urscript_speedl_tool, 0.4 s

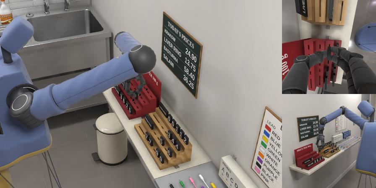R -23 1276 1822, 13 99 5, -91 14 -38, 7, tips 0 -15 175, 15 14 178, -15 15 177. Base. Camera 1449, 0 58 82, 100 -1 0

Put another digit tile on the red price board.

speedl(in_tool([-0.214, -0.022, 0.031, -0.13, -0.01, 0.01]), a=5)
rq_move(255)
set_thumb([0.000, 0.000, 0.000])
set_index([0.000, 0.000, 0.000])
set_middle([0.000, 0.000, 0.000])
set_base([0.000, 0.000, 0.000])
